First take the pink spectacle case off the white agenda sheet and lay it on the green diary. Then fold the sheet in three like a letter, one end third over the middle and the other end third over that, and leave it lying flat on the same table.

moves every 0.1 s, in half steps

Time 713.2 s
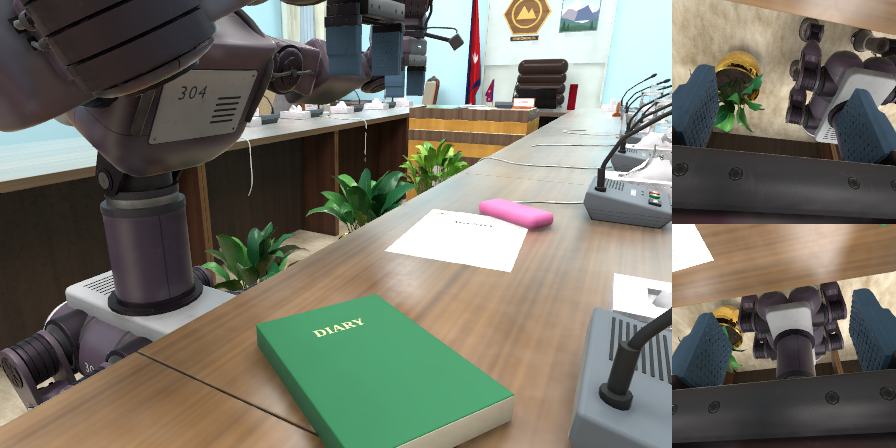C517 R508498400500600501447501415094e464487334 L535508507500600499447499415094e525495587

hold
R490512470e463484475 L502528499500502500500e487498510
R473530425e406458441 L504574499500506500500e472490522
R457544392e363438427 L503606498500510500500e467494526
R452548383e354448436 L504616499500512500500e475506520
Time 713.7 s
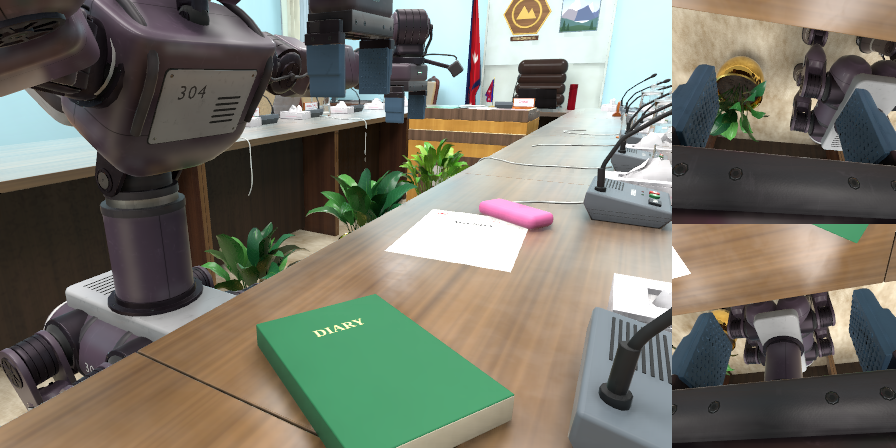C517 R502504385500600501447501415094e448480325 L536524507500600499443499418094e521494590

R452548383e364478451 L519614498500512500500
R452550383e373502464 L536610495500512500500
R453548380e379504474 L560594486499518498500e524498482
R454544384e385498485 L581572480499526498500e541486468
R457542395e398496493 L594546478499528498500
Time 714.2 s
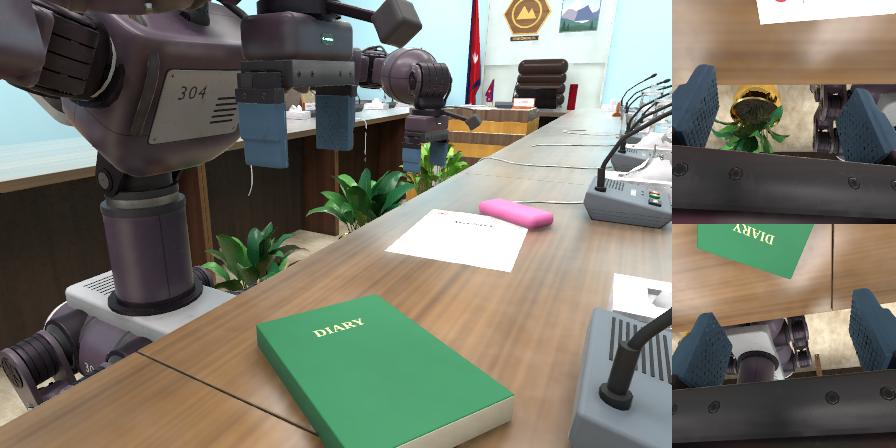C517 R490516355500600501447501415094e415478316 L550548504499600499430499429094e524493588

R461538404e418498498 L597522478499526498500
R463536410 L592508482499524498500e539520465
R461538404 L600506479499524498500e538562461
R457542392 L608506472500526500500
R452544385 L611506470500526500500e547554443
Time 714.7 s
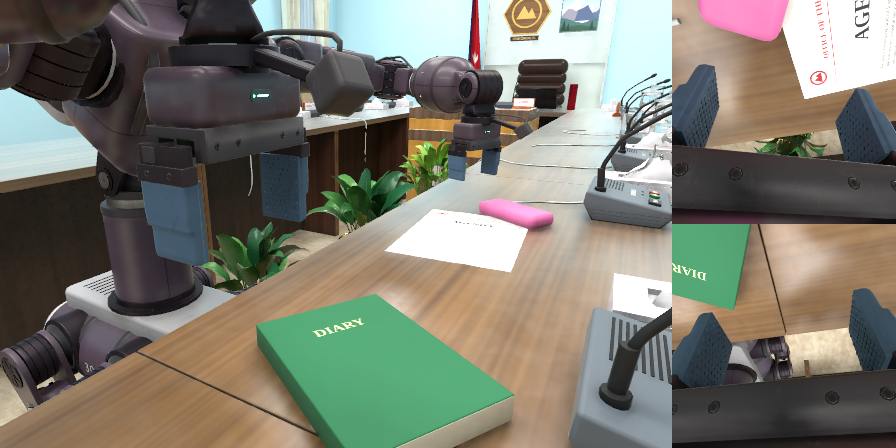C517 R479526329500600501447501415094e395475317 L575550499499600499416499446094e535500577

R452548383 L608506472502526499500
R454548384 L572504482502518499500
R453544390 L529500492
R467528427 L504498499499500498500
R485512471 L500500500
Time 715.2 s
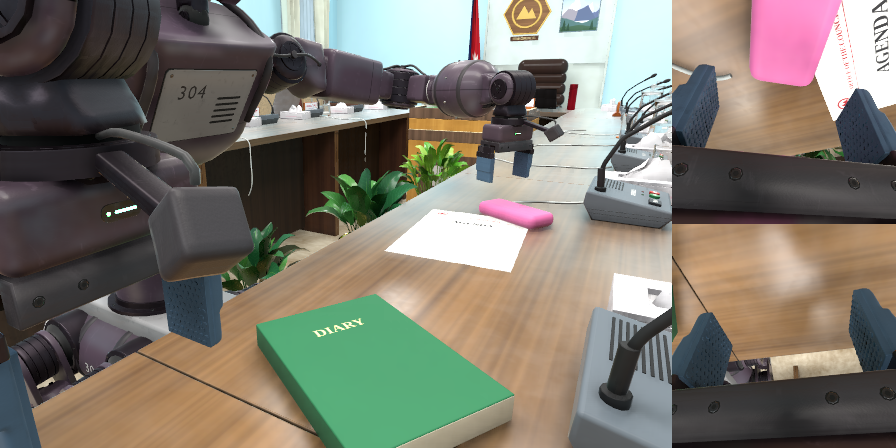C517 R469537304500600501447501415094e385474319 L588551495499600500411499455094e541506569

R502502499
hold
R500498500
hold
hold
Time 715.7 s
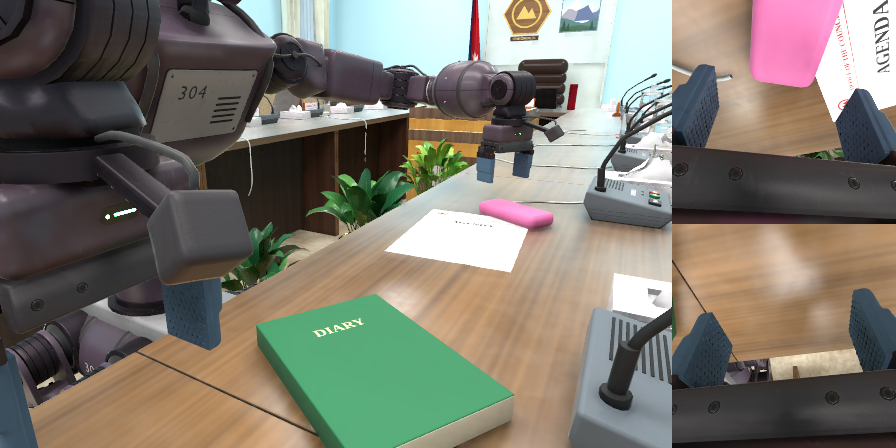C517 R469537305500600501447501415094e385474319 L588551496499600499411499455094e541506569

L501500502
hold
hold
hold
L508526478
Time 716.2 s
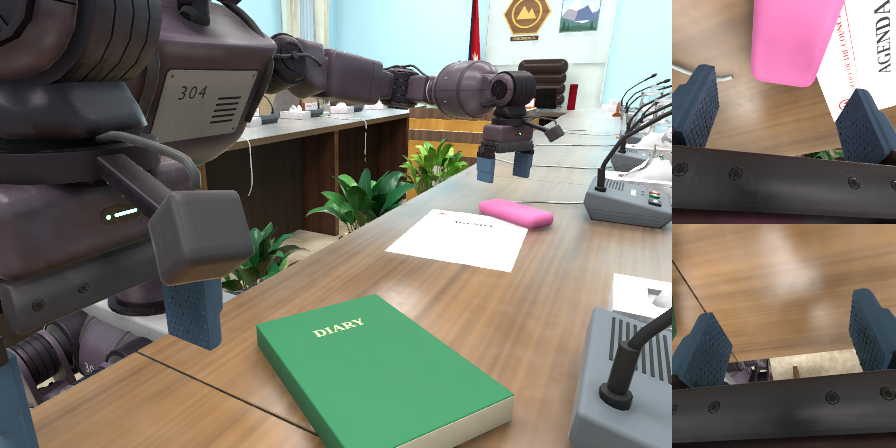C517 R469537305500600501447501415094e385474319 L588551496499600500411499455094e541506569

L515548461
L517562459
L514556472
L507552480
L507548482
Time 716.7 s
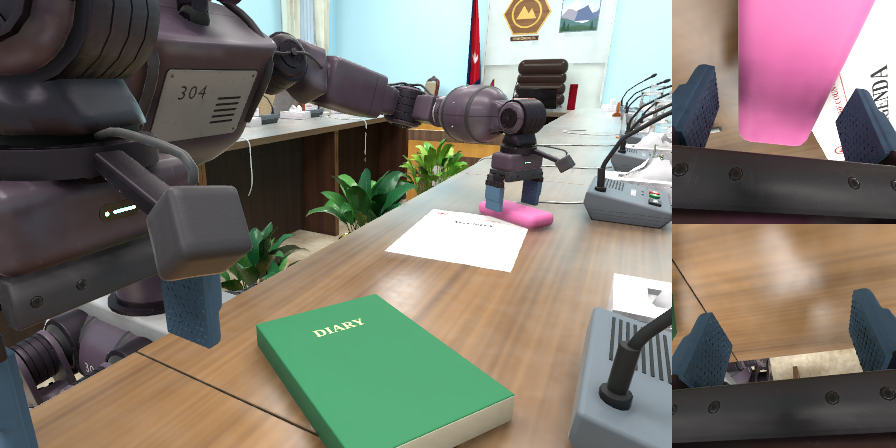C517 R469536305500600501447501415094e385474319 L591565488499600500411499455094e544517561

L504534489
hold
hold
L500498500500500500492
L502502499500500500500
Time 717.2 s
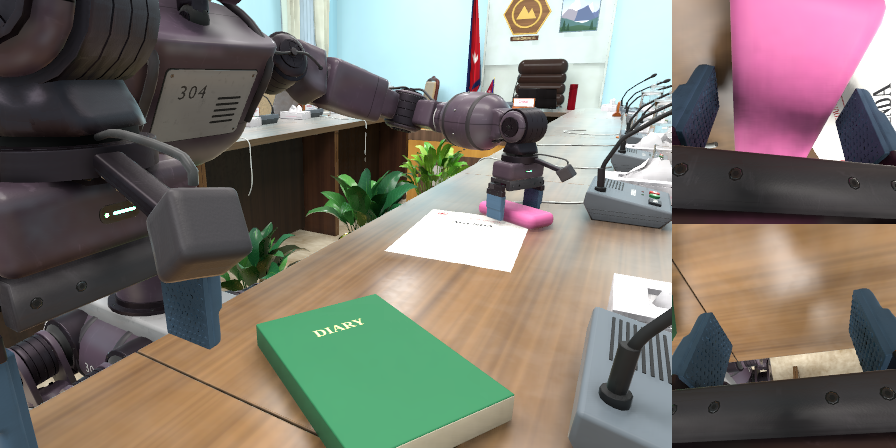C517 R469536305500600501447501415094e385474319 L592568487499600500411499455091e544520559

hold
L500498500500500500492
hold
L500500500500500500492
hold
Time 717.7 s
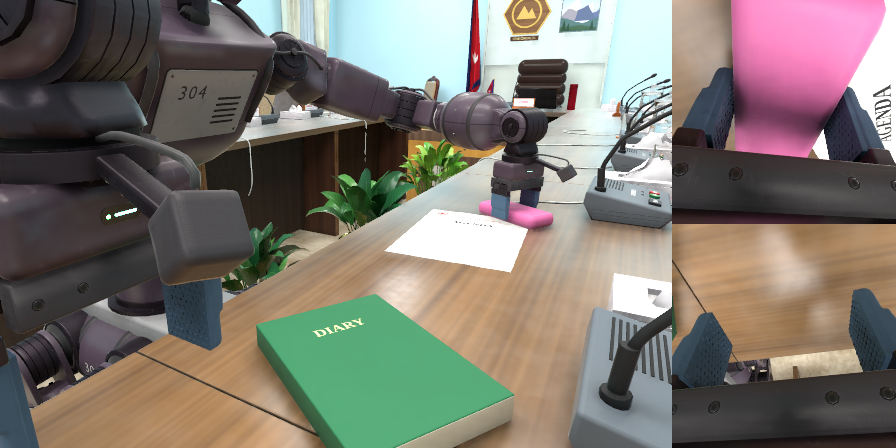C517 R469537305500600501447501415094e385474319 L592568486499600500411499455070e544520559

L500500500500500500492
hold
L500500500500500500492
L500494500
L494464492
L488432481
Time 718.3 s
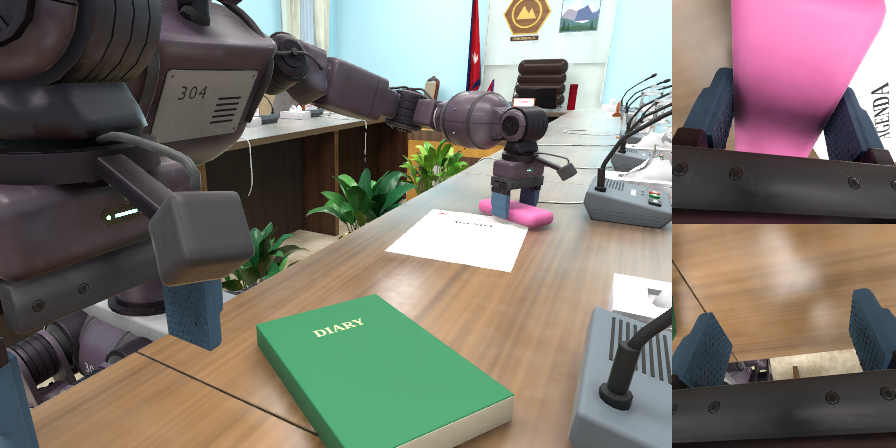C517 R469537305500600501447501415094e385474319 L591566486499600499411499455069e544519559

L478410464
L469414453
L479444466
L490478487
hold
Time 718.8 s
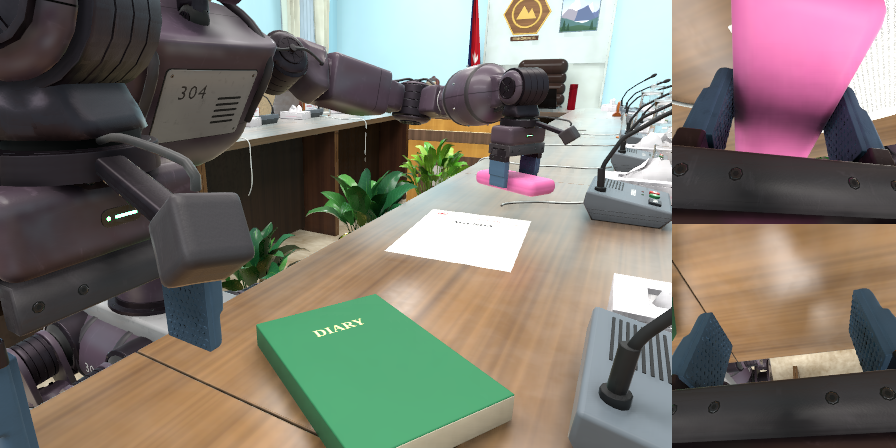C517 R469537305500600501447501415094e385474319 L586550479499600500411499455069e548515556

hold
R500500500
hold
L487502477
L460502435
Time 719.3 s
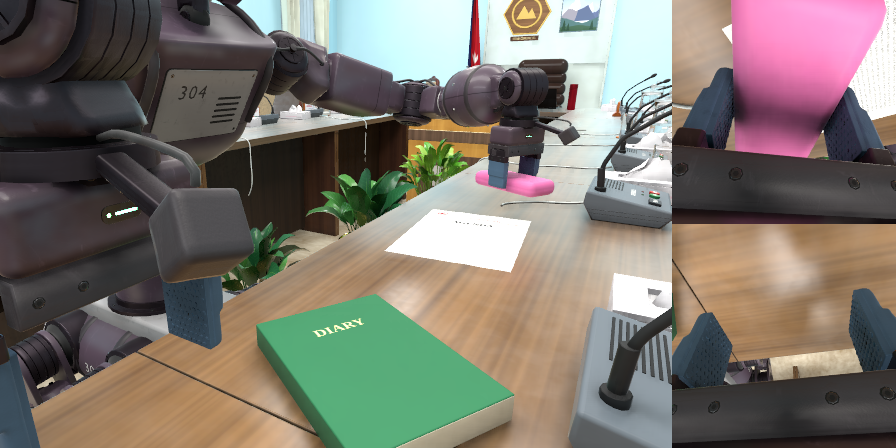C517 R469536305500600501447500415094e385474319 L584550475499600499411499455069e548515555

L439502401e524526433
L431502391e530512424
L431500391e529504420
L431498391e527498414
L431498391e523500409
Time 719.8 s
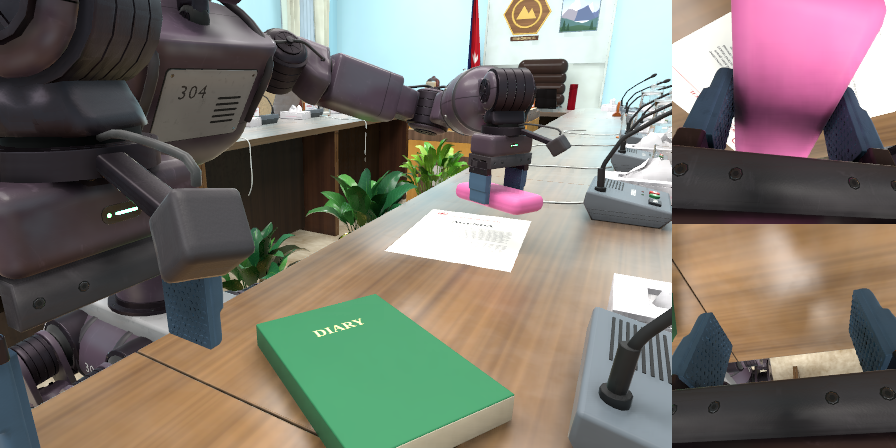C517 R469536305500600501447500415094e385474319 L569550451499600500411499454069e555519535

L434498395e523494406
L432500396e516502399
L432496396e511498396
L431496394e505492392
L431498391e497494388
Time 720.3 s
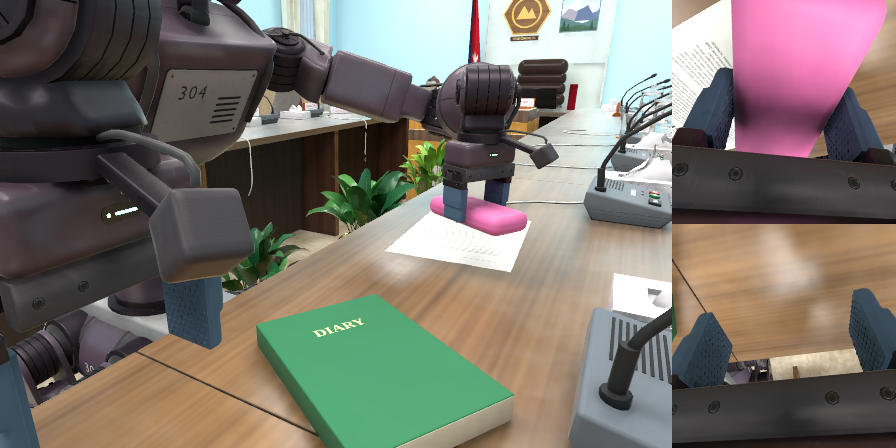C517 R469536305500600501447500415094e385474319 L550550421499600500411499455069e559518509

L430500390
L430500390
L431498394
L432498396
L431498394
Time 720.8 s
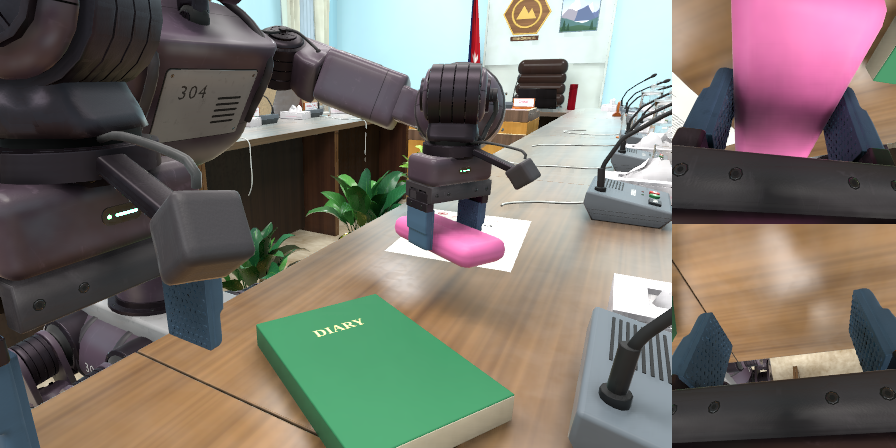C517 R469537305500600501447500415094e385474319 L532549393499600500411499454069e552519479

L430500393
L431502394e447488395
L433502397e443484400
L438506404e438484409
L442512411e434488417
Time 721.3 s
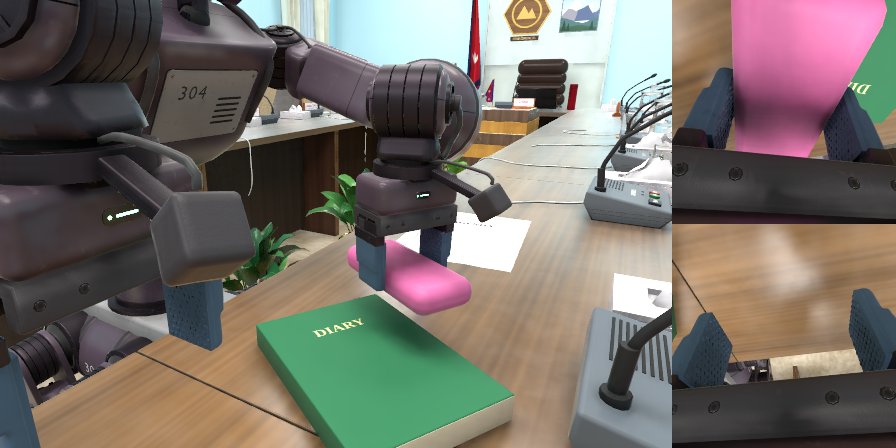C517 R469537305500600501447501415094e385474319 L515551367499600500411499455069e538516452

L446522418e434492427
L450534422e430498433
L465536441e442500451
L482518471
hold
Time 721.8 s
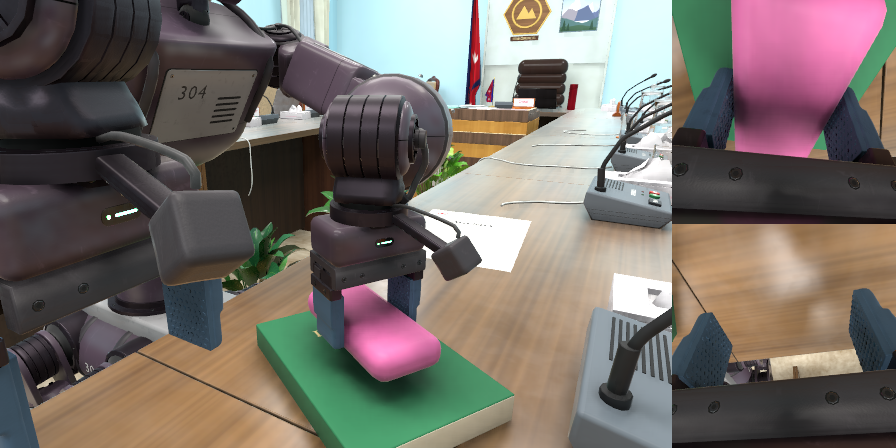C517 R469536305500600501447501415094e385474319 L505556353500600500411499455069e523515438

hold
hold
hold
hold
L502498499
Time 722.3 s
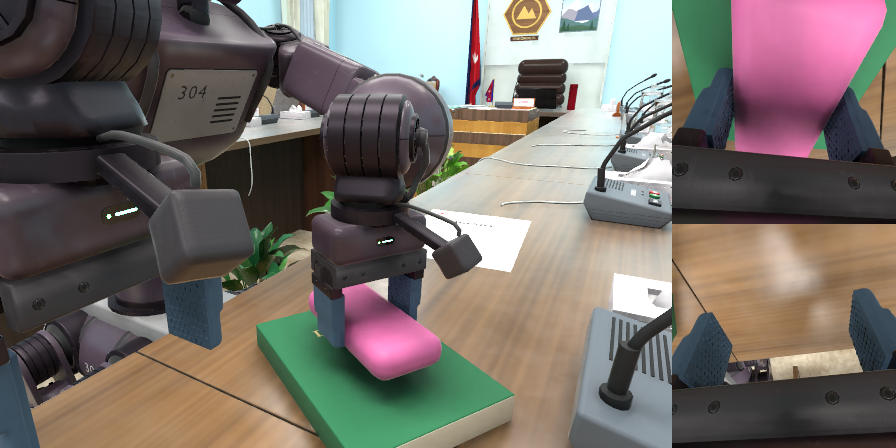C517 R469536305500600501447501415094e385474319 L506556353499600499411499455069e523515438

hold
hold
hold
L500518500
L502536499500500500525
L500534500
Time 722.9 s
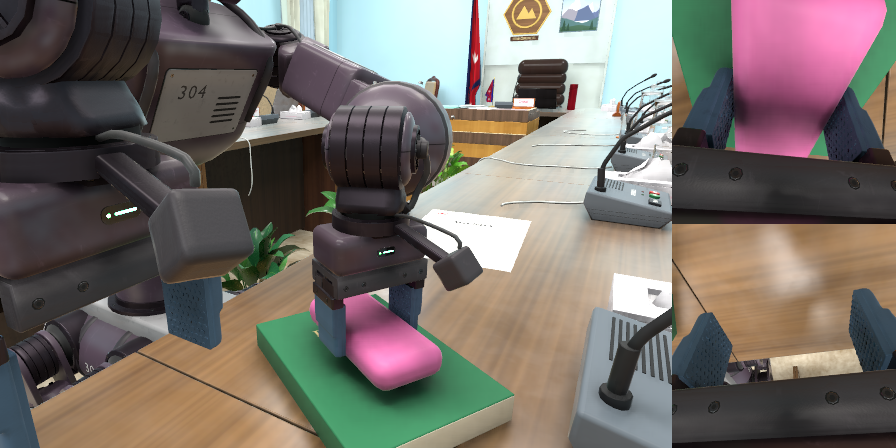C517 R469536305500600501447501415094e385474319 L506559353499600500411499455069e522517438

hold
hold
L500502500
hold
hold
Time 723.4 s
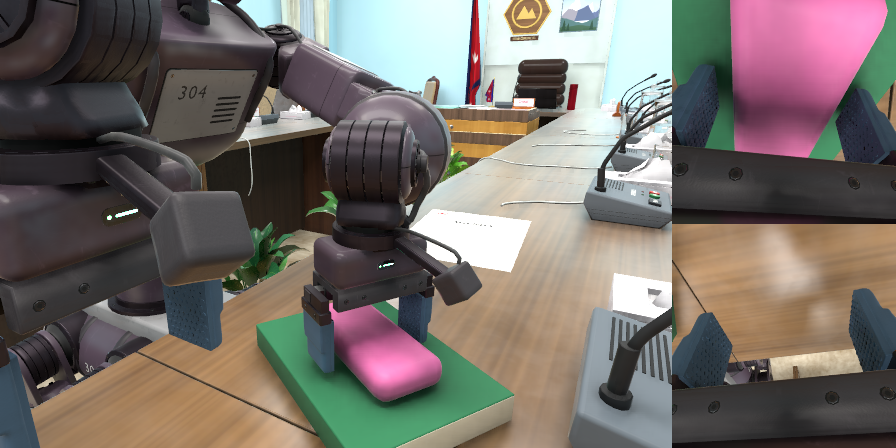C517 R469537305500600501447501415094e385474319 L506562353499600500411499455094e522517438

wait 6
L499500498
hold
hold
hold
R502498499 L500498500
R502484499499500498500e497500502 L502482499499500498500e497482502
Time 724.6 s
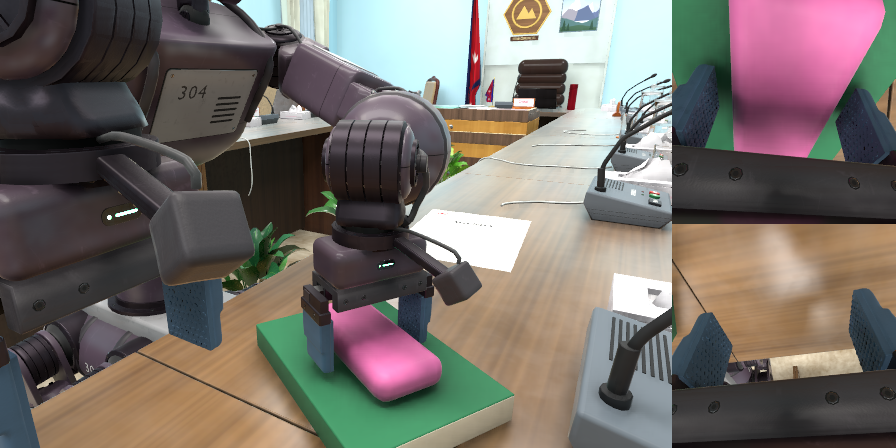C517 R469537305500600501447501415094e385474319 L506562352499600500411499455094e522517438

R502462499498500497500e491496505 L502460499498500497500e484454505
R497444500498500497500e489492509 L500440500e468430507
R496440501e492494509 L497440502499500498500e458426507
R498454501e499502508 L498454501e455434507
R503470500e505506509 L500470500501500502500e452442504
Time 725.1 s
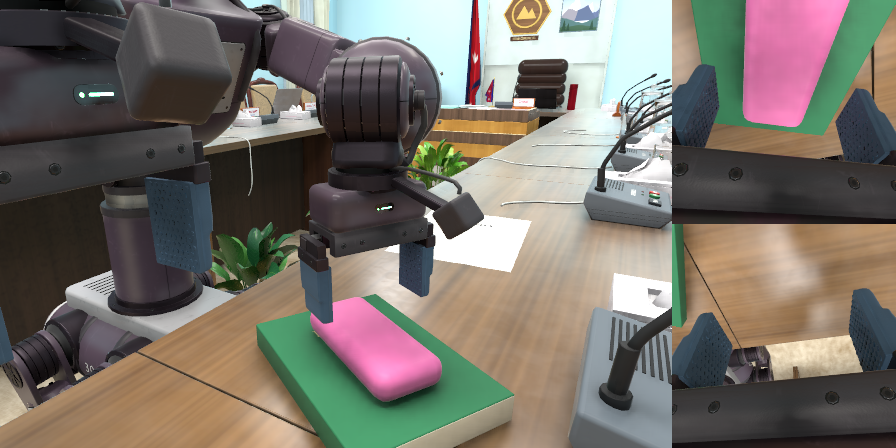C517 R469524305502600499447501415094e383472321 L506548352501600498411500455094e514502439

R502482499502500503500e506506511 L500482500501500502500e446448502
R500496500e508512507 L498498501501500502500e459470499
R500510500 L498510501502500503500
hold
R505498496500500500500
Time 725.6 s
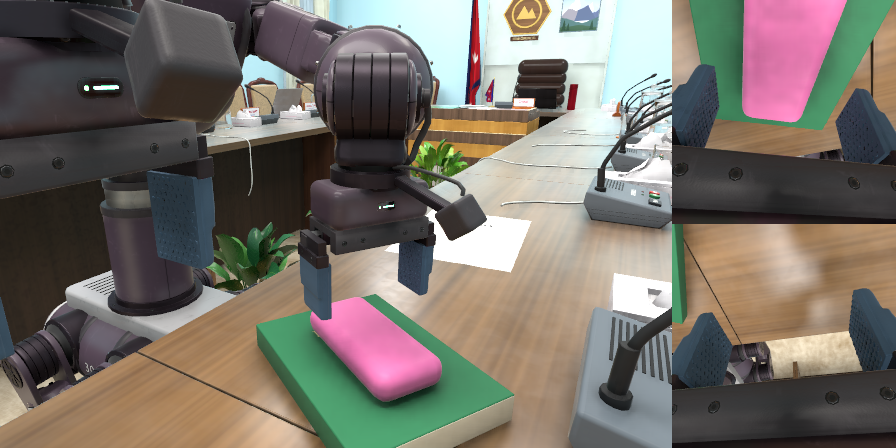C517 R469524304500600501447501415094e384475322 L506549352499600500411499454094e506496439

hold
R498492504 L497494502499502498495
R516508523500504500500 L507506525499508496500
R533514553500510500500 L517508555500516490500
R543510575500512500500 L524504580499524486492
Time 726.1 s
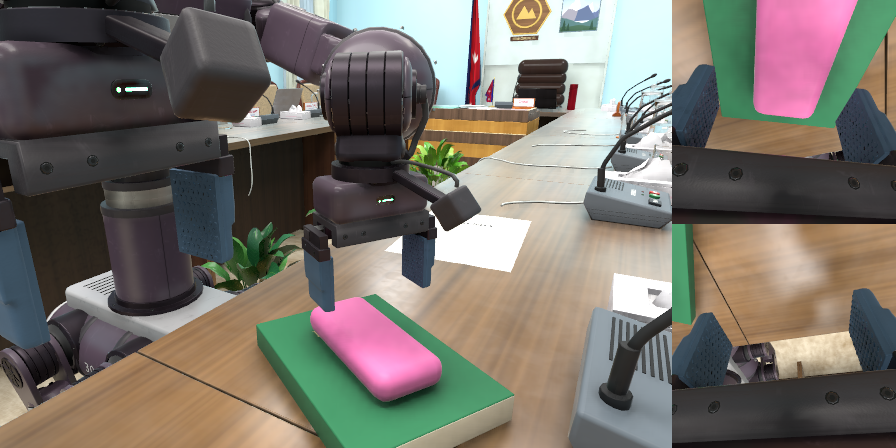C517 R471524307500600501445501416094e386476322 L506548356501600499409501458094e513498444

R547512587500514500500 L522504594499528483494
R553522598500516500500 L525506607501534482492
R562524609500518500500 L532506620500536480500e587502602
R566522615500520500500 L535504624500538477495e583492608
R565520617500520500500 L534504626500538477500e572488609
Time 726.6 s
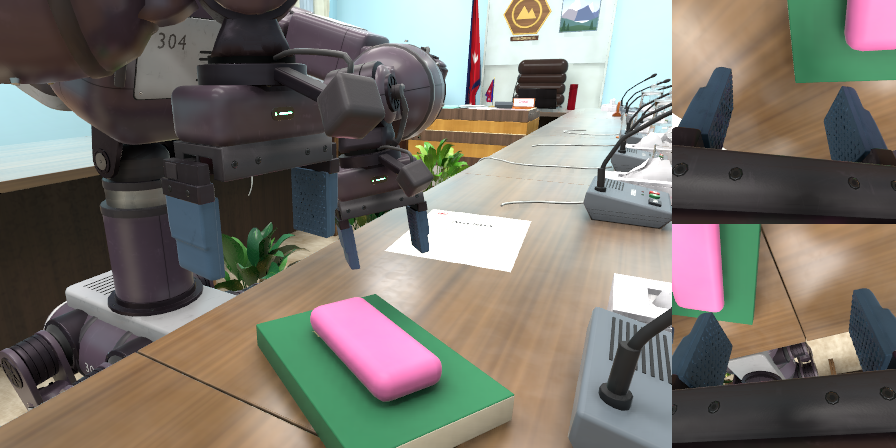C517 R486528335500600501432501426094e400485322 L514549385519598494403519487073e535500468

R564524615500520500500 L531506625501540479495e563486611
R565522614500520500500 L534506626501540479500e555480614
R565522617500520500500 L531506625500540477495e546478616
R566520615500520500500 L533506624500538477500e539474619
R568520614502520499500 L533506624500538477493e531472622
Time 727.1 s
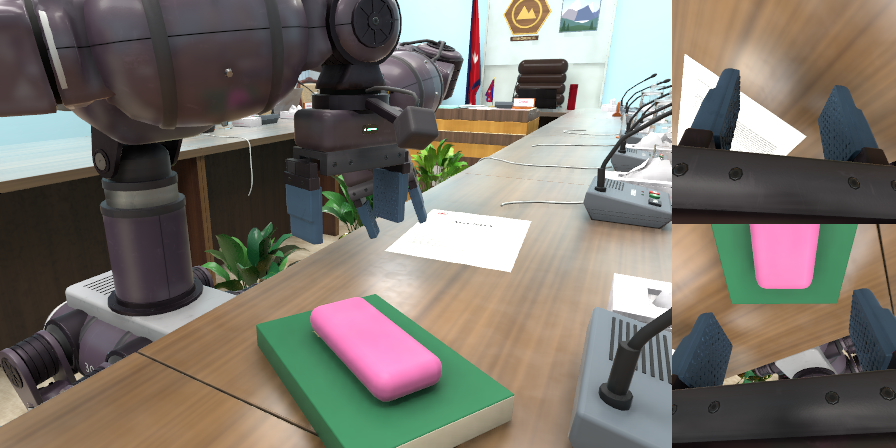C517 R503534365500600500420500440094e425496329 L522551416535592484410538520063e548496498

R566522615502520499500 L529506616500540474500e522468620
R565524614500520500500 L523506606499544473497
R564522612500518500500 L511510600494536466500
R562522609500518500500 L495518602485518461500
R559520606502518499500 L477524598478504459497e485538572
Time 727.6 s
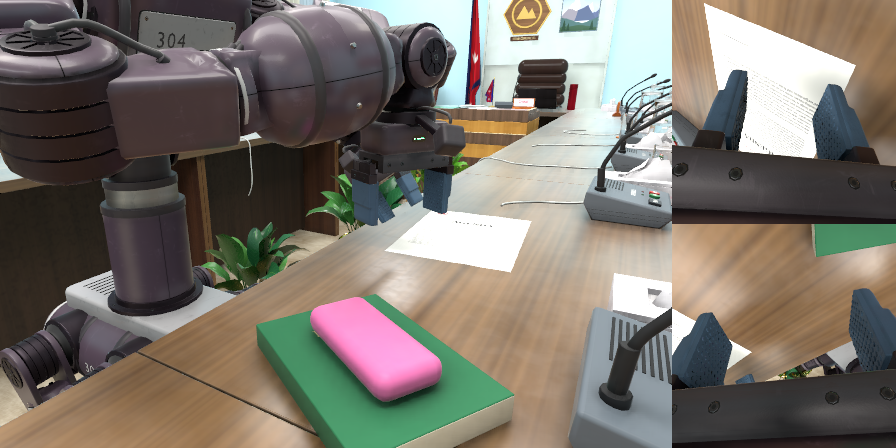C517 R518539391500600501412500453094e449504345 L526553442549581469431558543053e550492527

R557516600500516497500 L462522585473500458500e480554546
R555516597499516498500 L452522572471498456497e477568526
R554520600500518500500 L443524567470498455500e472582506
R556522606500522500500 L435524563471500456500e466592496
R559524606502522499500 L418530558480500467500e460598493
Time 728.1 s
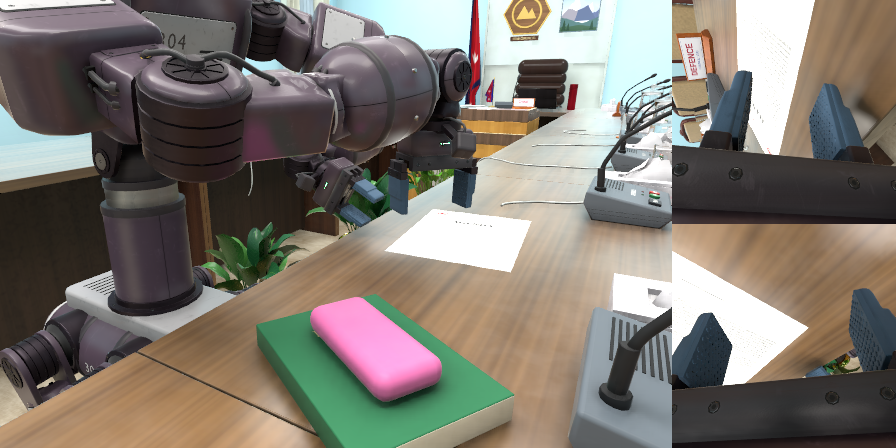C517 R534545420500600500405500470094e467508366 L513559464576544452463590524047e544509534

R560528608502522499500 L405534551489500483500e441610512
R560534608500520497500 L396536545e417620546
R557544607499514498500 L394536546498498497500e397618572
R558550602499512498500 L424524533e417582559
R556552596502514499500 L465510514e459534529
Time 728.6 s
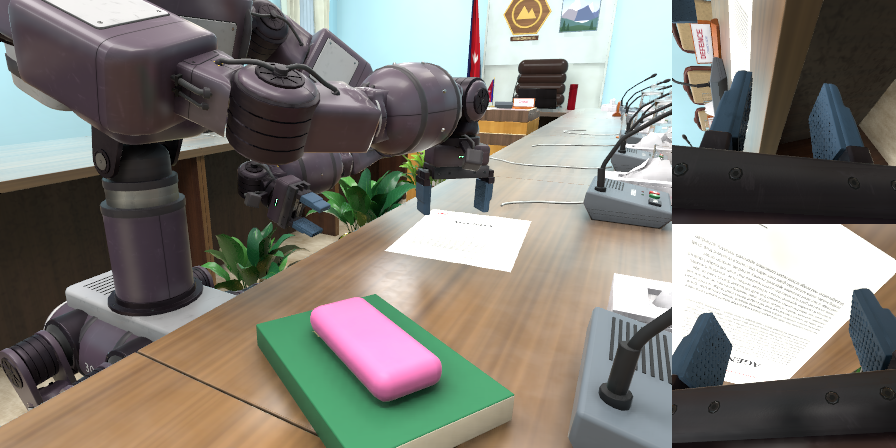C517 R549555447500600500401500485094e480508395 L489567476579535450470594519047e524536544

R543542573502514499500
R524524537 L502502499
hold
hold
hold
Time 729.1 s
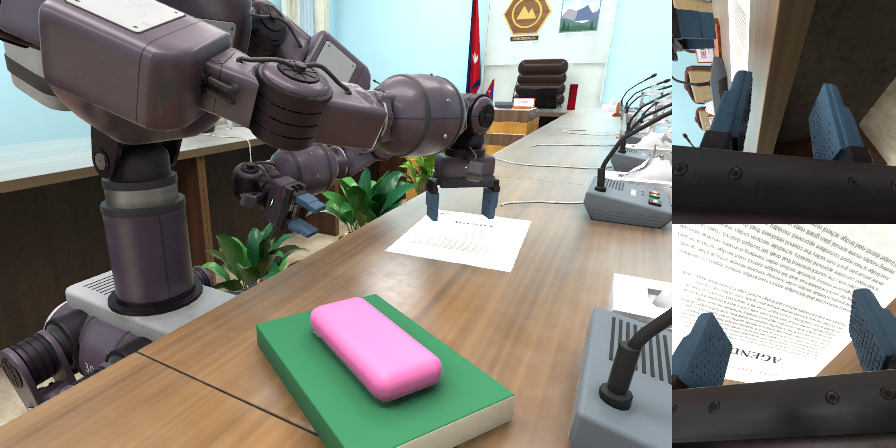C517 R555560457500600501400500492094e483507410 L488568476579535450470594518047e523537545

hold
hold
R500498497
hold
hold
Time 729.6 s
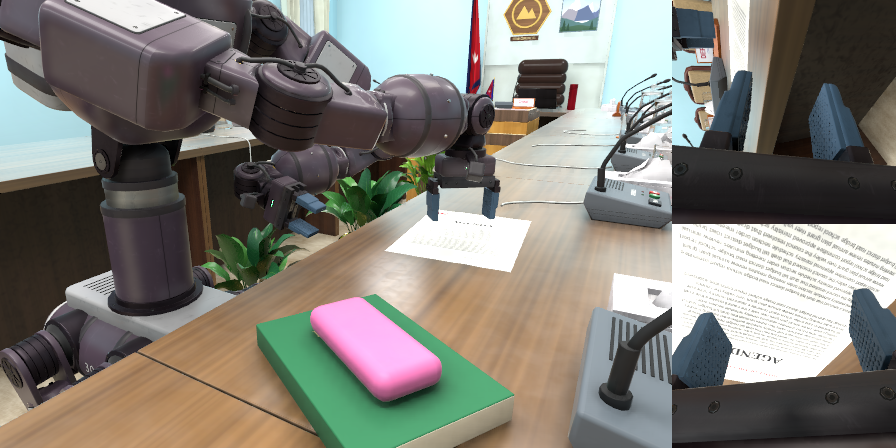C517 R555560457500600501400500492094e483507409 L488568476579535450470594519047e523537545

R500500500
hold
R502506499
R502528499
R502552496
R502556499 L500500500
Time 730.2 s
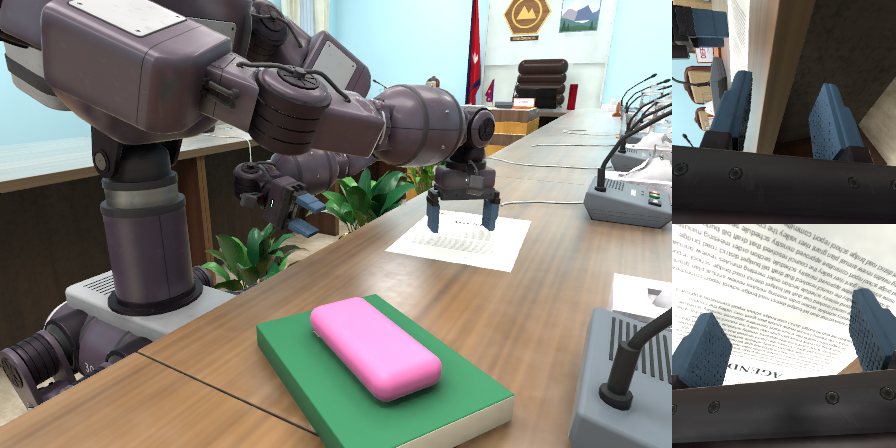C517 R555567456500600501400500492094e482509411 L488568476579535450470594519047e523537545

R502544499
R500524500
R499510498499498498500
R493508498500488500500e501496489
R488508494500476500500e500498474
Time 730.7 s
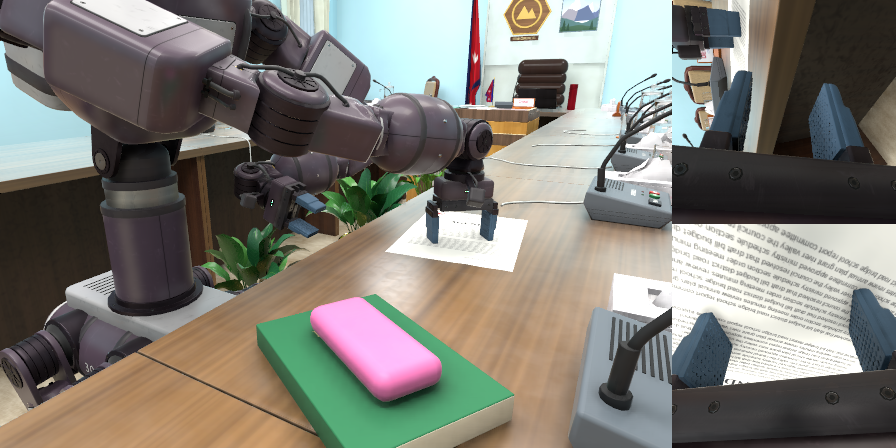C517 R555571456501600501401501486093e482510413 L488568476579535450470594518047e523537545

R480508487500460500500e495506461
R472508484500446500500
R468508482500440500500
R468508482500438500500
R469508483500438500500
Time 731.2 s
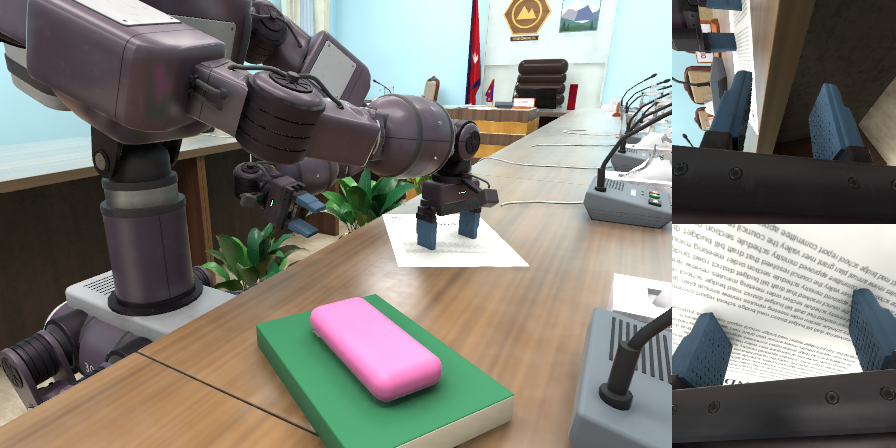C517 R548571453500600501418501442093e481510402 L488568476579535450470594519047e523537545

R469508483500438500500
R468508482500440500500
R468508482500440500500
R467508483500438500500
R468508484500438500500e487504464
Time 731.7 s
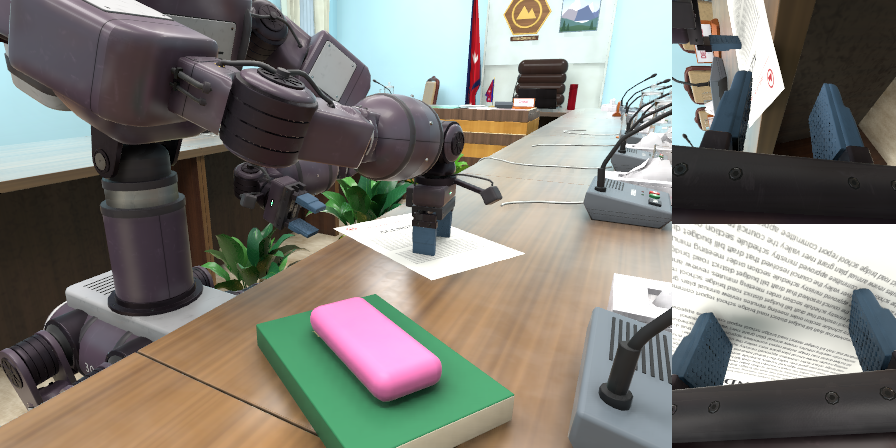C517 R540571449500600501459501409093e479510391 L488568476579535450470594518047e523537545

R469508483500438500500
R469508483500440500500
R473508485500452500500
R480508490500464500500
R488508494501480502500
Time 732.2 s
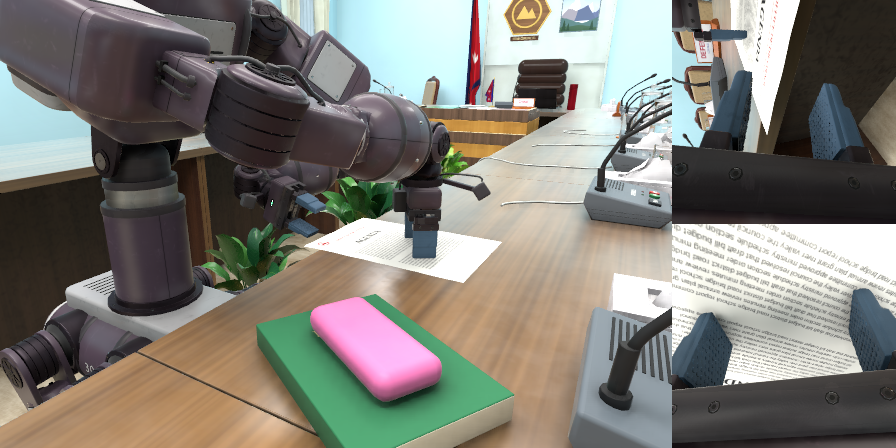C517 R534571446500600501500501400093e476509384 L488568476579535450470594518047e523537545

hold
hold
R500508497500500500500
L505502496500500500503
L528506481e502492516
R499502496 L556510464500500500496e500486530
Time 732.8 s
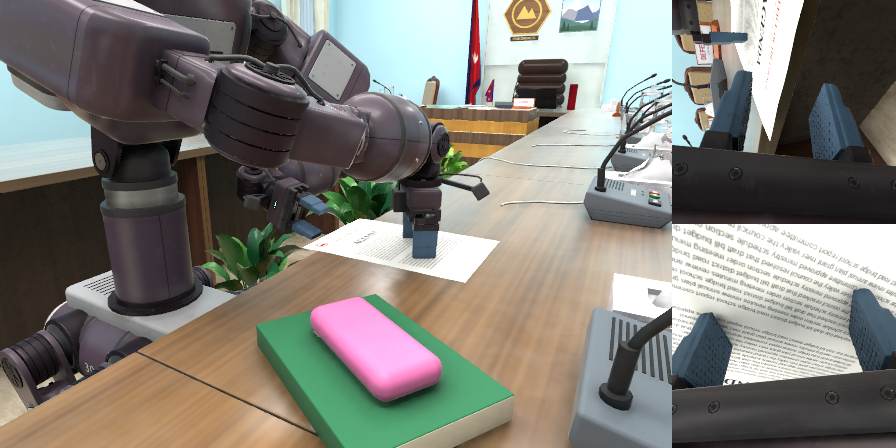C517 R534571446500600501501501400093e476509384 L492568473579535450470594518047e523536546

R497472492 L563508461e497486538
R489438486500502500500 L557504466500502500496e501488524
R472418464500516500500 L533500480e503490510
R448426439500532500500 L512500493500500500496
R436436420500540500500 L500500497500500500496
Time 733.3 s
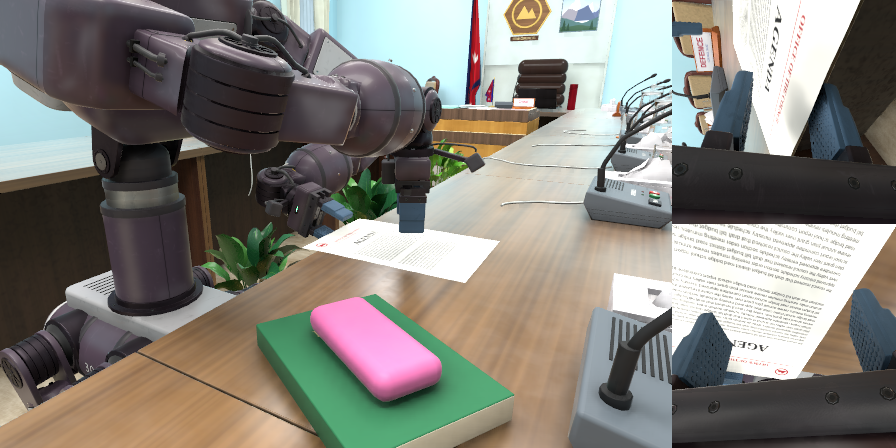C517 R527555437501600501487501401094e474503372 L501569467579535450470594519046e524534551

R430446415501540502500 L499500498500500500496
R429456411501540502500e432492409
R427464405500542503500 L498502501500500500496
R423468403500540503500
R428472409500538503500 L500502500500500500496
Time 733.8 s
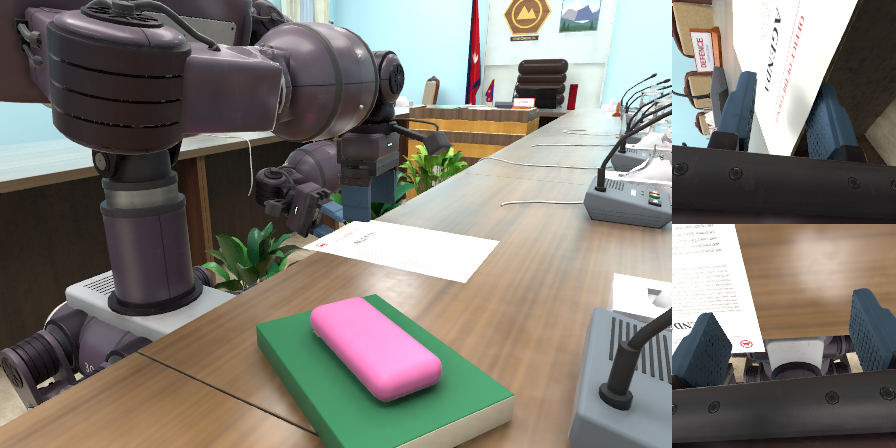C517 R509544414500600501453501412094e456499349 L501569467579535450470594519035e524534551

R452484441500524500500 L500500500
L500500500500500500496
R497502500500502503500
L503500500500500500496
L500500500
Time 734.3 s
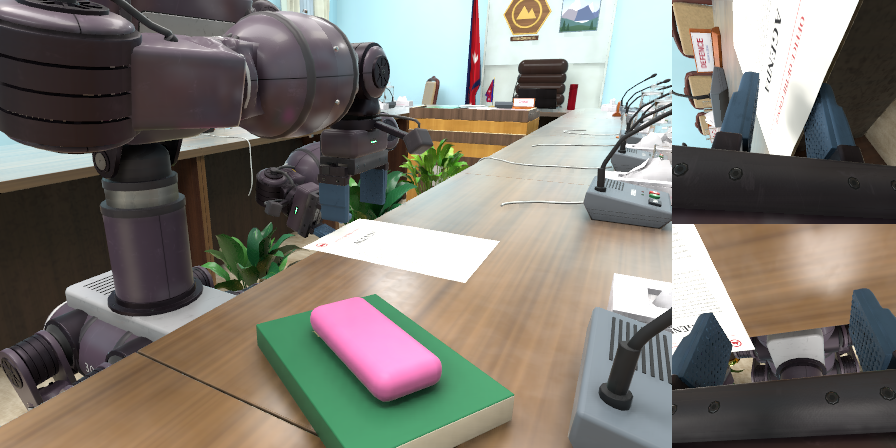C517 R504543409500600501447501416094e449498342 L501569467579535450471594519032e524534551

R500500500
L500502500500500500496
hold
L500500500
hold
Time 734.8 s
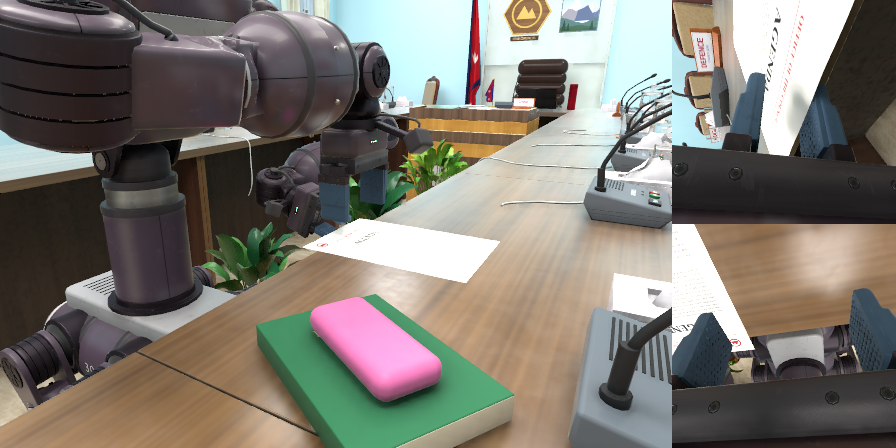C517 R504543409500600501447500415094e449497342 L501569467579535450471594518029e524533551

L500500500500500500496
hold
L500500500500500500496
hold
R498502501 L500500500500500500496
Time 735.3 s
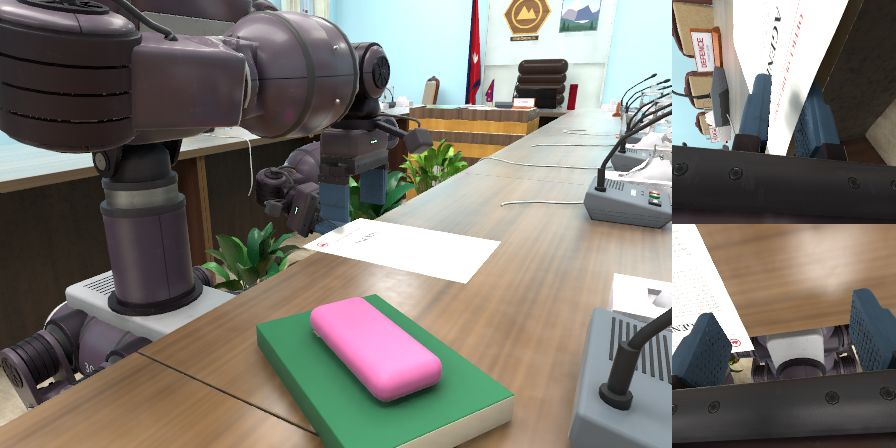C517 R504543409500600501447500415094e449498342 L501569467579535450471594518017e523533551

hold
L500500500500500500496
hold
L500500500500500500496
hold
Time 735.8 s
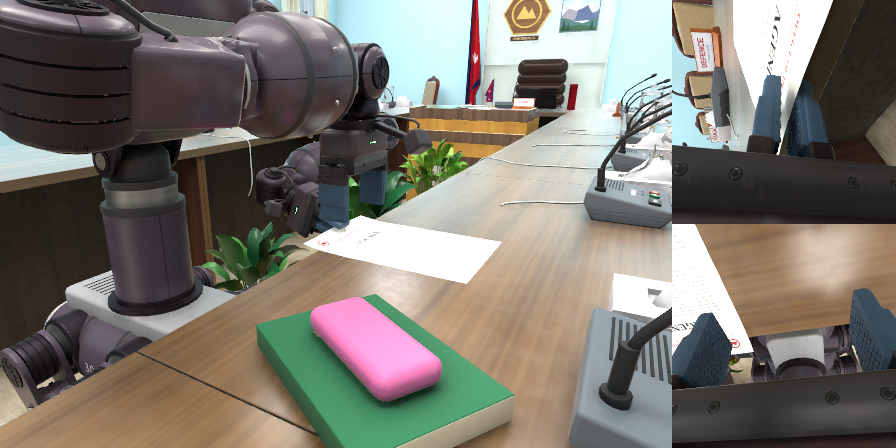C517 R504543409500600501447500415094e449498342 L501569467579535450471594518009e523533551

L500500500500500500497
hold
L500500500500500500497
hold
hold
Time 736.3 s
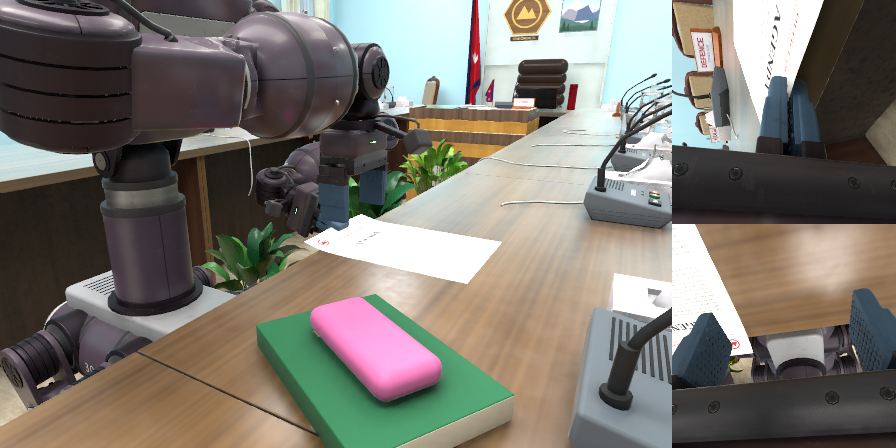C517 R504543409500600501447500415094e449498342 L501569467579535450471594518001e523533551

L515492491513500520505
L529484482525500539500
L533476477531500550500e551442484
L525478483531500550500e550442479
L522474486531500550500e542444485
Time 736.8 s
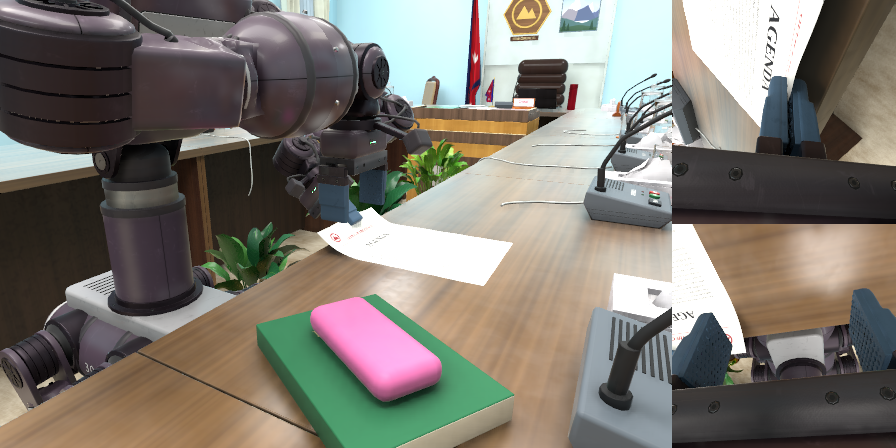C517 R504543409500600501447500415094e449498342 L507564463561569461442572537002e532524549

L519476488532500551500e526458495
L517478489532500551500e524460492
L514482492531500550500
L512480493532500548500
L512478493531500550500
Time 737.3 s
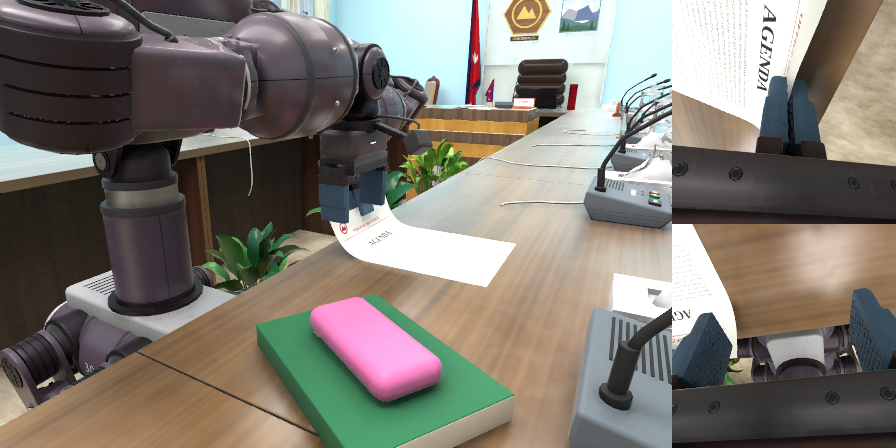C517 R504543409500600501447500415094e449498342 L512559461525596485419529551002e539512545

L511478491532500551500
L514482492532500551500
L517484489532500551500
L520484487531500550500
L520484487531500550500
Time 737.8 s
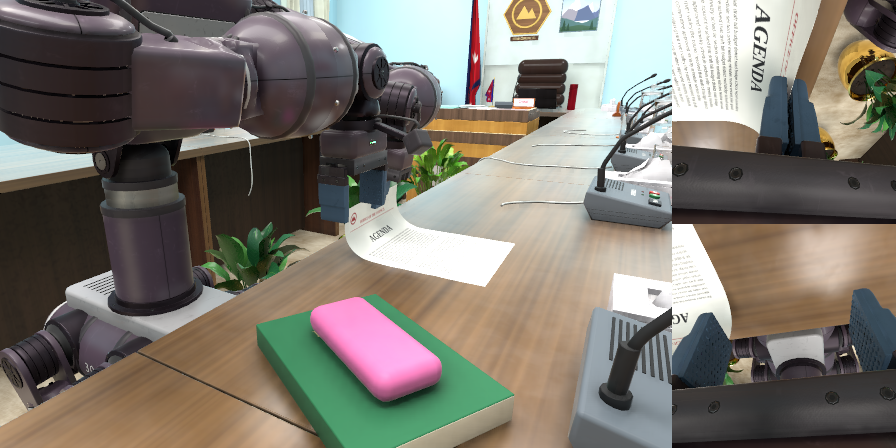C517 R504543409500600501447500415094e449498342 L516554458481597512418477552002e544506538

L520486487531500550500
L523488484531500550500
L528490481531500550500e510496441
L533492477531500550500e516480432
L539496475531500547500e515472425
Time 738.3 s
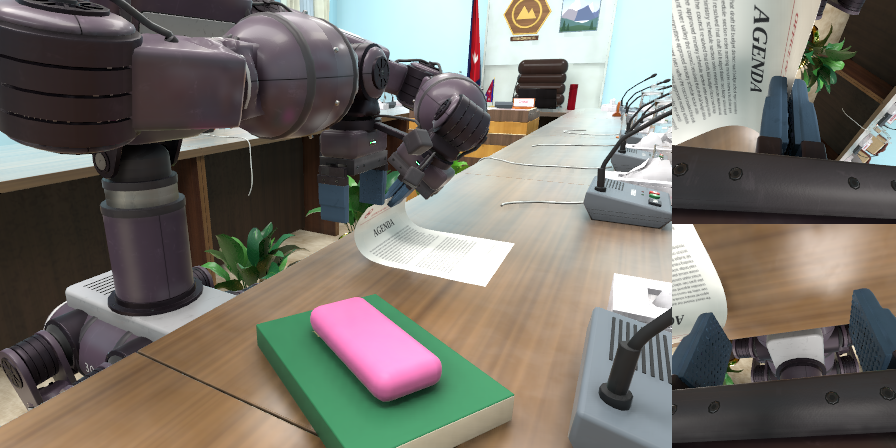C517 R504543409500600501447500415094e449498342 L524551453442573536438432539002e547505524

L551506468525500539500e509474417
R505500509 L561516461519500528500e504476411
R519506551 L565532460511500514500e500480412
R536514596 L560544464505500506500e496486420
R547518623 L540532479e495492451
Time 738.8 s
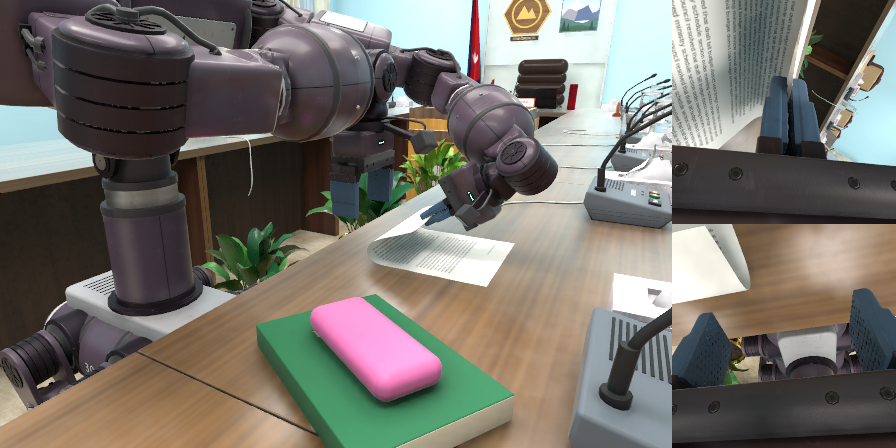C517 R509545422499600501447500415094e456500349 L539558444429556543453417530002e548499502

R548518625 L515514493
R550530618
R552544604
R537536565
R516514523
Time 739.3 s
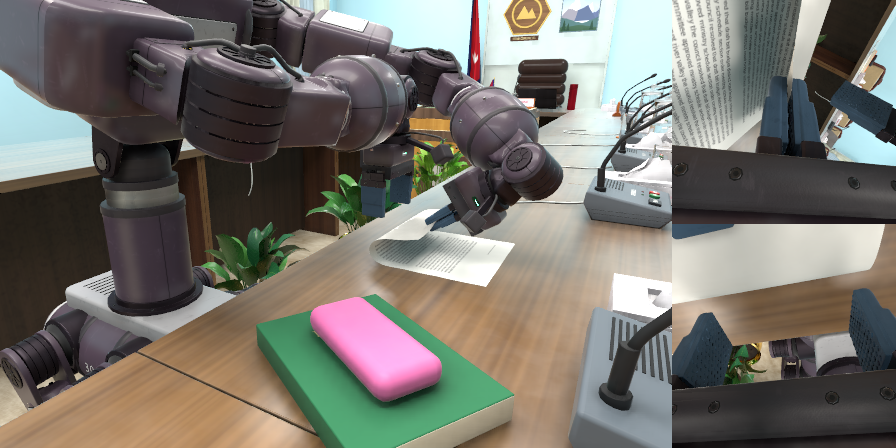C517 R520553446499600500447500415094e473505373 L539559444430556543452417530002e547499500

L499496498
hold
hold
R502502499 L500502500
hold
